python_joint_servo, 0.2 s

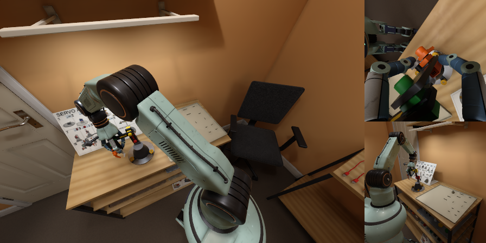R joints -12 40 79 6 75 24, 485 135 986, -34 6 -94, 91 -25 -34, 37, tips 0 -27 145, 29 17 146, -17 9 147. Torso joints 302. Base. Head -48 48. Camera 23 151 1553, 45 -50 -74, -74 -67 0
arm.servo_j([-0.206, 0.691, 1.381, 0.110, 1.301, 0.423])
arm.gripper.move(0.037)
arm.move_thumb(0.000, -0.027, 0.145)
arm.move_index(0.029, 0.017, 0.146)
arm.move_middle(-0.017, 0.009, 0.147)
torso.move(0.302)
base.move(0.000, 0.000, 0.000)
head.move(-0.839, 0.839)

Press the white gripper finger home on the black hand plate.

arm.servo_j([-0.204, 0.692, 1.382, 0.116, 1.301, 0.420])
arm.gripper.move(0.023)
arm.move_thumb(0.000, 0.000, 0.131)
arm.move_index(-0.008, -0.004, 0.124)
arm.move_middle(0.019, -0.011, 0.116)
